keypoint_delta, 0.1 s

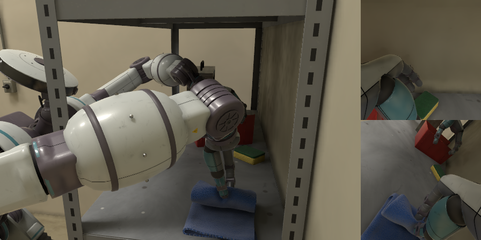R 100 351 625, 15 99 -3, 23 0 97, 2, tips 20 44 154, 29 68 155, 6 65 155. L 163 293 997, 16 81 -57, -99 13 -8, 84, tips 21 -6 153, 30 -110 155, 6 -111 155. Camera 431, 0 28 96, 100 1 0

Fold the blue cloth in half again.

R499502497502501504500501495t503527490i500482493m500491495 L500500500504499500495501499t500500500i500500500m500500500
